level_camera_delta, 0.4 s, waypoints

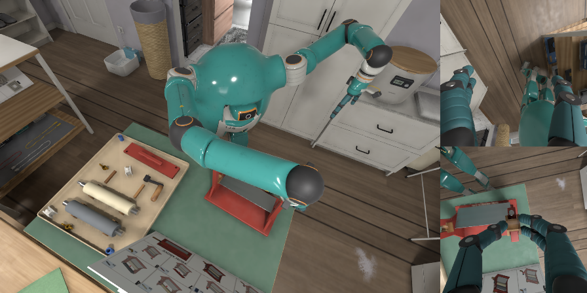R 223 567 238, 22 93 29, 82 -1 -57, 18, tips 0 -18 145, 12 16 146, -12 17 146. L 554 600 658, 0 100 0, -76 0 -65, 126, tips 0 75 145, 12 -74 147, -12 -74 147. Base. Camera 782, 4 81 58, 100 -5 0

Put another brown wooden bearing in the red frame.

R500507500500500500485t500513496i500488495m500488496 B500500500
